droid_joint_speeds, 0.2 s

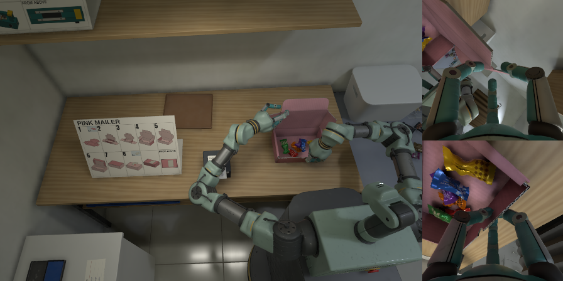R joints 81 21 -74 118 -138 124 53, 405 -26 45, 5 11 -99, -100 2 -5, 0, tips 0 -8 145, 4 5 145, -5 4 145. L joints 56 48 -40 111 -98 47 46, 564 98 211, 47 -87 -17, 87 42 25, 34, tips 0 25 146, 23 -13 147, -20 -12 146. Torso joints 248. Base. Camera -106 439 1192, 50 -2 -86, -11 -99 -4

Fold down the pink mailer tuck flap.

[0.00, 0.00, 0.00, 0.00, 0.00, 0.00, 0.00, 0.73, 0.000, 0.000, 0.000, 0.000, 0.000, 0.000, 0.000, 0.000, 0.000, 0.49, 0.12, -0.14, -0.30, 0.27, 0.78, 0.31, 0.75, 0.000, -0.013, 0.000, -0.037, 0.016, -0.005, 0.000, 0.000, 0.000, 0.000, 0.000, 0.000, 0.00]
